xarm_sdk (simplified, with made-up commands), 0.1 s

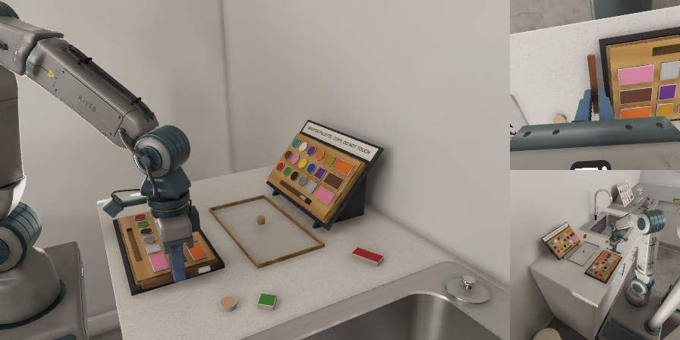R 349 -232 37, 0 0 -100, 5 100 0, 10. Base. Camera 248 -815 447, 38 85 -36, 91 -42 -4
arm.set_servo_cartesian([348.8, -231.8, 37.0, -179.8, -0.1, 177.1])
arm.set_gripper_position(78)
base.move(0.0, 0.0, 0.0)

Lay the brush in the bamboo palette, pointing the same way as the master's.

arm.set_servo_cartesian([344.9, -221.2, 50.6, -179.8, -0.1, 171.0])
arm.set_gripper_position(57)
base.move(-0.1, 0.1, 0.0)
